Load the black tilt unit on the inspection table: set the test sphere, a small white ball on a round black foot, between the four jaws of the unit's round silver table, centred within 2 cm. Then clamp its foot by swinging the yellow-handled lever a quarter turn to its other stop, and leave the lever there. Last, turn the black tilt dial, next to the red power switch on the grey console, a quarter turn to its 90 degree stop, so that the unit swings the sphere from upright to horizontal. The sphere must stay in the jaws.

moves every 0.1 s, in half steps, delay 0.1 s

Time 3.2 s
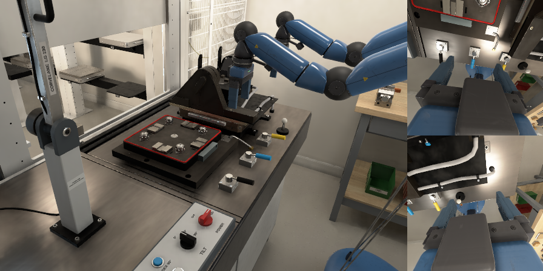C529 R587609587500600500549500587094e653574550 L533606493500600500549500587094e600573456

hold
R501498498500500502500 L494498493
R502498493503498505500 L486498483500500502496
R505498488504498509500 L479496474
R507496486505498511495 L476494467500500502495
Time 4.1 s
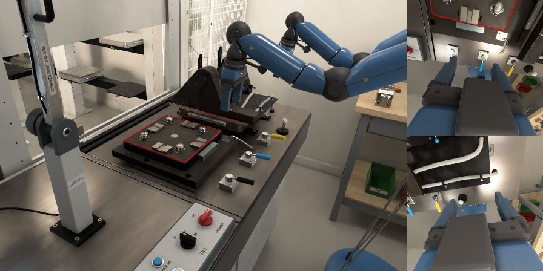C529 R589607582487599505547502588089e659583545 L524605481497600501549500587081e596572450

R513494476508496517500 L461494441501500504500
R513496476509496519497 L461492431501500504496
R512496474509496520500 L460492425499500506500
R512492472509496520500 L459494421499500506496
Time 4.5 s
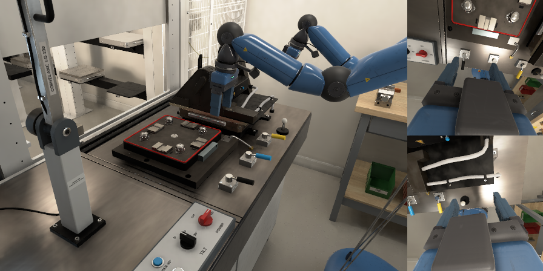C529 R592607577472595511544502590082e667592540 L515603467494600502549501587072e592570444

R512492472509496520500 L460492417499500504500
R512492472509496522496 L459488415499500506495
R513490470509496522500 L463486414499500506500
R513490470509494522497 L469486413499498506496
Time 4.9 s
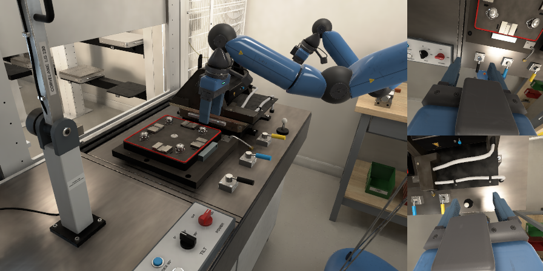C529 R594605571456588517540503591078e676600534 L506602449490600502549503587063e588567435

R513492470509494522500 L472486410499498506500
R514492472509496522500 L473486412497500505496
R514490474509496522500 L475486411497500505500
R514490474509496522495 L478490409497500507496
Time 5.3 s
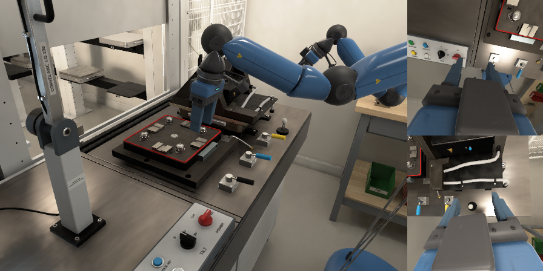C529 R597603565441578521536503593075e687606527 L500599429486599501549506587055e585564425

R514488472509496520500 L482492408
R514488472509496520500 L485490411497500505495
R512490474509496520500 L490490416497500505500
R510494475507496519496 L496492421497500505496
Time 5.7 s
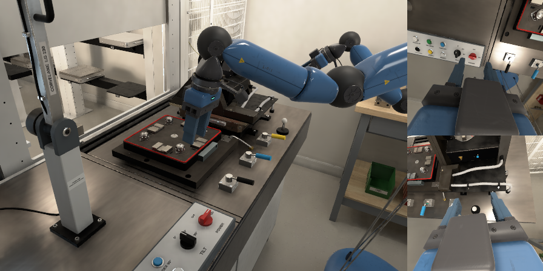C529 R601600559429566524533502594070e699610521 L496597409483599499548509587046e583561415

R510494475506496517500 L496492425497500505500
R511492477508496515500 L498492431497500505496
R510494481508496515500 L498492439497498503500
R509494486505498513495 L497492443497498503495
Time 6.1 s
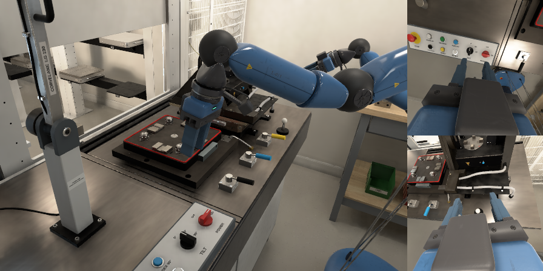C529 R603599553420555525530501595066e710612516 L496595392480598497548512587038e584560407

R507494488505498511500 L499494451497500503500
R505496488504498509500 L501496461
R504498493501498506500 L502498475498500500500
hold
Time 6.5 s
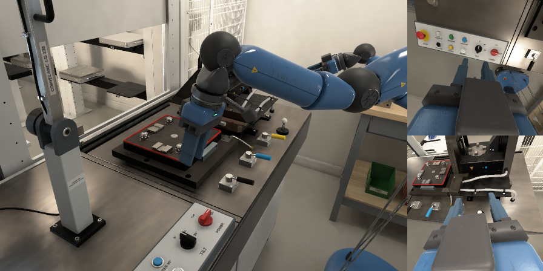C529 R604598550416548525529500596061e717612513 L495594382478598495547515587033e584558402

hold
R500500500
hold
R500500500
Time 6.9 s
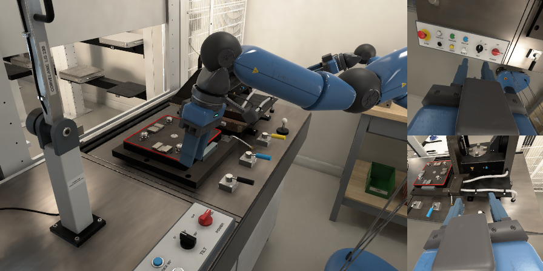C529 R604598550415547525528500596061e718612513 L495594382478597495547515587033e584558401

R500506500e502508500 L500506500e500508500
R500518500e502518500 L500518500e500520500
R500530500e502532500 L500530500e500532500
R500538500e502538500 L500538500e500540500
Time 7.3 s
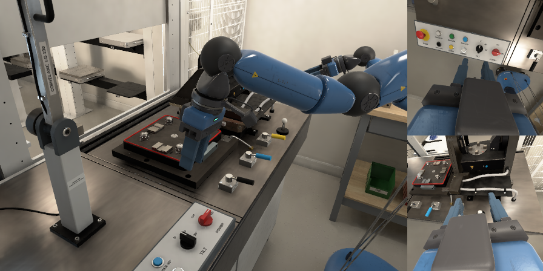C529 R604601550415547525528500596061e718614513 L496597382478597495547515587033e584560401

R500548500e506540499 L500548500e502544500
R500548500e506540499 L500548500e502544500
R502544500e504540499 L502544500e502542500
R502540500e502540500 L502540500e500542500
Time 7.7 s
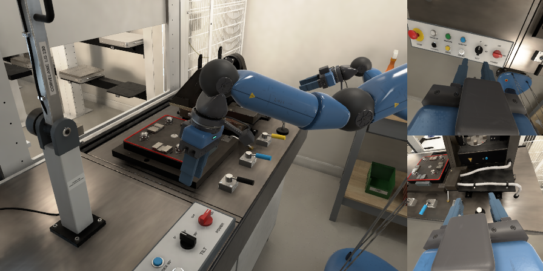C529 R604611550415547525528500596061e719623513 L495608382478597495547515587033e584570401

R500538500e500540500 L500538500e500540500
R500536500e500540500 L500536500e500538500
R500536500e500540500 L500536500e500540500
R500538500e500540500 L500538500e500540500
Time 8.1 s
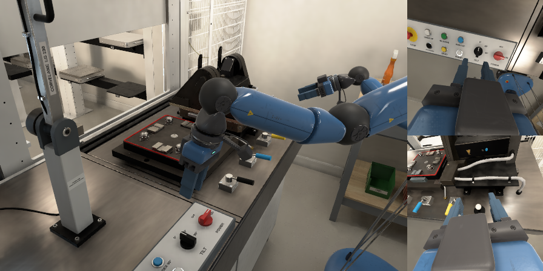C529 R604620550415547525528500596061e719632513 L495616382478597495547515587033e584579401

R500540500e502540500 L500540500e500540500
R500538500e502540500 L500538500e500540500
R500538500e502540500 L502538500e500542500
R500538500e502540500 L502538500e500540500
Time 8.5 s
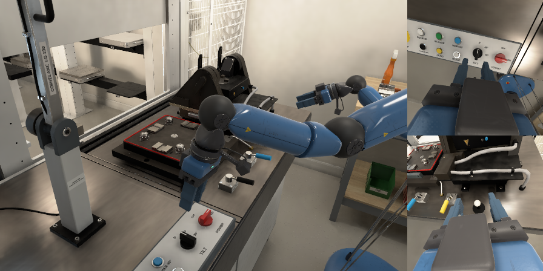C529 R604629550415547525528500596061e719641513 L495625382478597495547515587033e584587401

R500536500e500540500 L500536500e500538500
R500536500e500540500 L500536500e500540500
R500534502e498540500 L500534500e500538500
R502526501e494540501 L500526500e498536500
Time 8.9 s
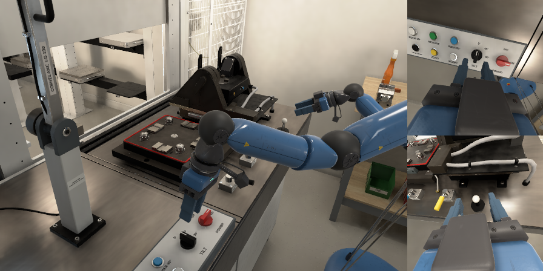C529 R604638550415547525528500596061e719650513 L495634382478597495547515587033e584596401

R502512500e496524501 L500512500e498520500
hold
R500500500
hold
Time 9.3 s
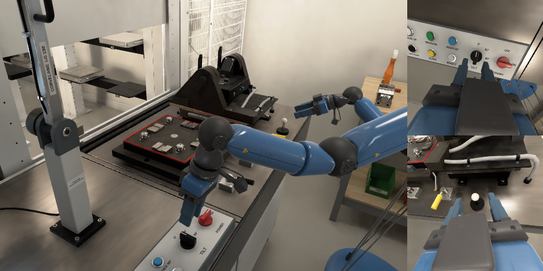C529 R604640550415547525528500596061e718655513 L495636382478597495547515587033e584601401

hold
hold
R496506501
R491510504
R489514505
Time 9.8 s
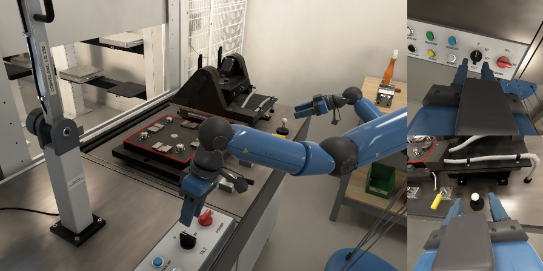C529 R604640550415547525528500596061e718655513 L495636382478597495547515587033e584601401

R487518505
R483520506
R479520505
R479520505
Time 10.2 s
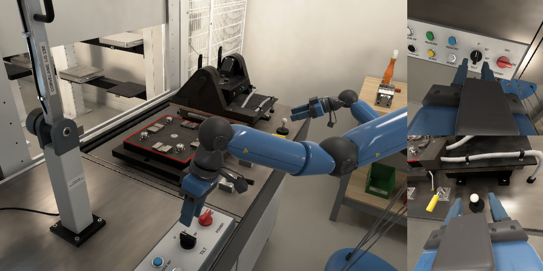C529 R601644552415547525528500596061e716655513 L495636382478597495547515587033e584601401

R479520507
R479520507
R479520507
R481518507
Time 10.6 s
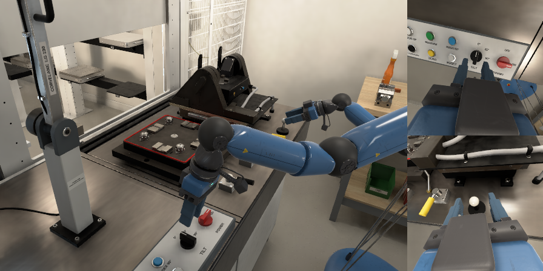C529 R596649553415547525528500596061e714655514 L495637382478597495547515587033e584601401

R482516504
R486512503
R492510502
hold
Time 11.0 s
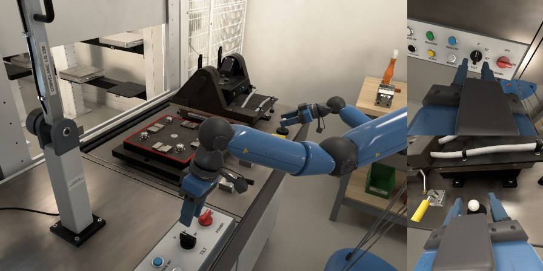C529 R592653554415547525528500596061e711654515 L495637382478597495547515587033e584601401

R500500500
R500498500500500502500
hold
hold
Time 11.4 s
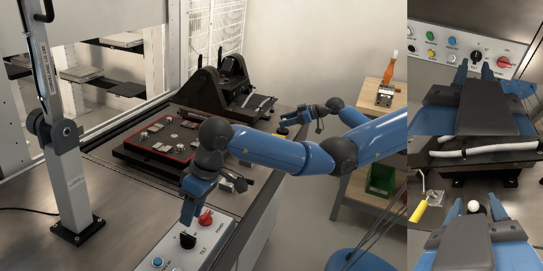C529 R591653554415547525528500596061e711654515 L495637382478597495547515587033e584601401

R501500498500500500493
R501500496
hold
hold
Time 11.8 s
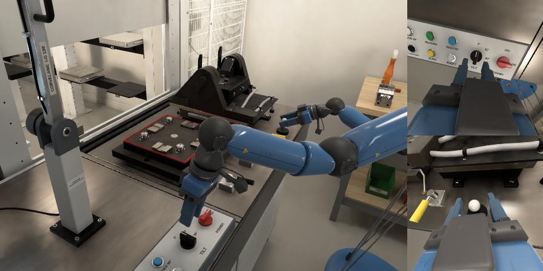C529 R591653554415546525528500596054e712654515 L495637382478597495547515587033e584601401

R500500500500500500493
hold
R500500500500500500493
hold
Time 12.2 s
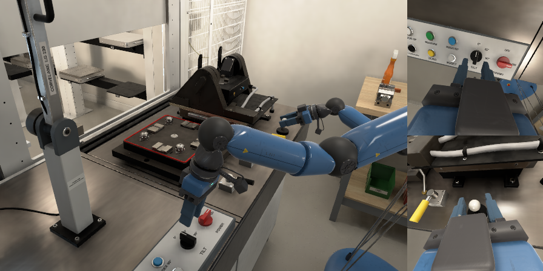C529 R591653554415546525528500596041e712654515 L495637382478597495547515587033e584601401

R500500500500500500493
hold
R500500500500500500493
hold
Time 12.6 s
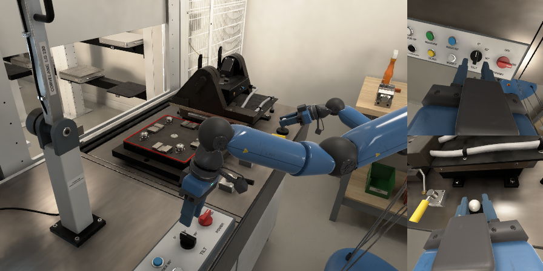C529 R591653554415546525528500596027e712654515 L495637382478597495547515587033e584601401

R502498500500500500493
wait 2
R500498500
R500498500500500500493
R500498500500500500504
hold
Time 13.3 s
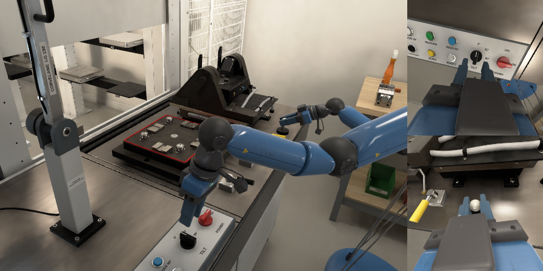C529 R591654554415547525528500596024e712654515 L495637382478597495547515587033e584601401

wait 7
R502498500
R502496500
hold
hold
hold
R502490500
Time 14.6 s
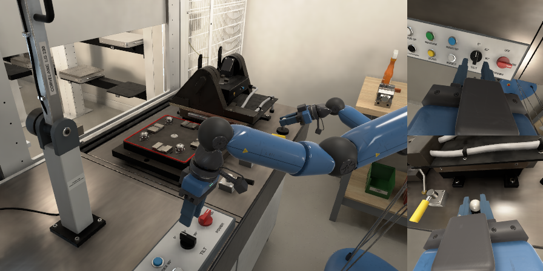C529 R591653554415547525528500596024e711654515 L495637382478597495547515587033e584601401

R502482500
R500478498
R498474499
R498468499
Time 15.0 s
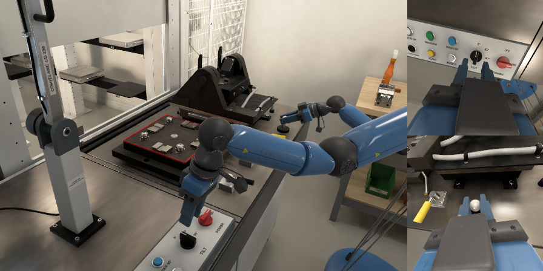C529 R591651554415547525528500596024e710654515 L495637382478597495547515587033e584601401

R498466500
R498466500
R496462501
R496458501
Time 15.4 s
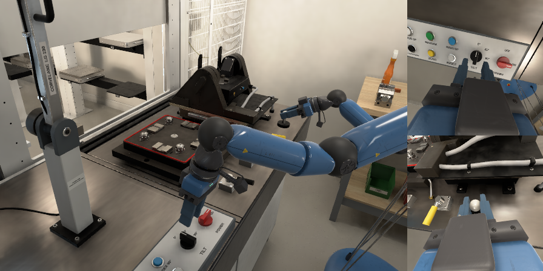C529 R590644554415547525528500596024e707654517 L495637382478597495547515587033e584601401

R497456503
R497454505
R493454506
R489452505
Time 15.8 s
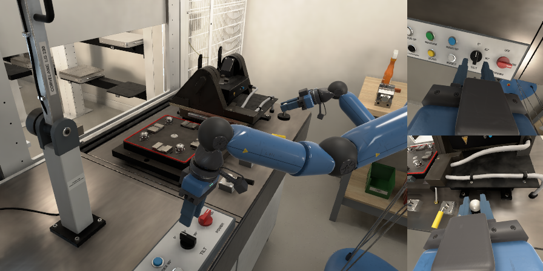C529 R589634554415547525528500596024e701653519 L495637382478597495547515587033e584601401

R485452508
R482452510
R478452511
R478454511
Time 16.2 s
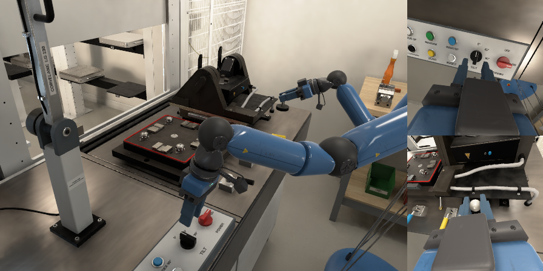C529 R586624556415547525528500596024e691650522 L495637382478597495547515587033e584601401

R480456511
R476456512
R472458513
R467458516
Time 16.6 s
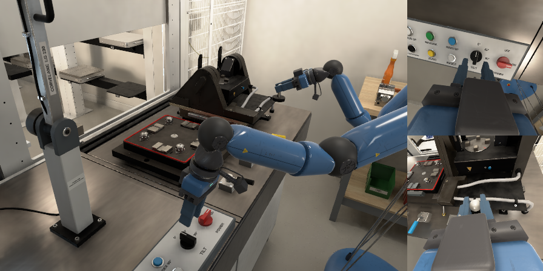C529 R580614559415547525528500596024e681646526 L495637382478597495547515587033e584601401

R463456517
R459458518
R458462520
R456468521
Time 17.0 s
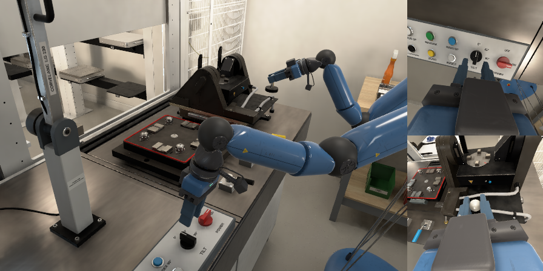C529 R572606562415547525528500596024e670639530 L495637382478597495547515587033e584601401

R453472519
R455478519
R458484520
R458486520
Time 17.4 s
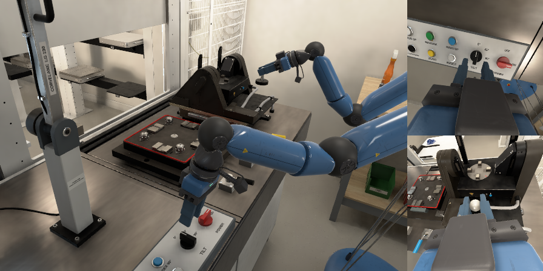C529 R561600567415547525528500596024e661632534 L495637382478597495547515587033e584601401

R455486519
R455488519
R455488517
R455490519
